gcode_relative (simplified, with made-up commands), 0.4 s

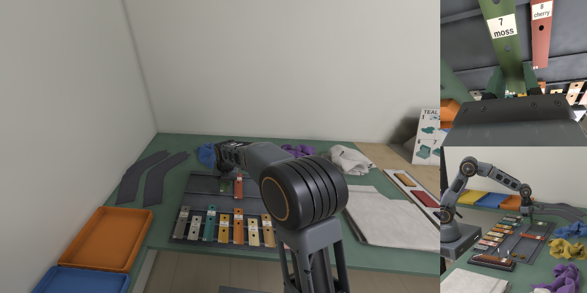R 506 208 86, 13 1 -99, 3 -100 0, 35. Base. Camera 27 176 628, 80 9 -60, 11 -99 0

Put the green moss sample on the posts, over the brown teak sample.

G91 G1 X-12.4 Y-86.4 Z13.0 A-0.1 B0.0 C0.9 S29.4
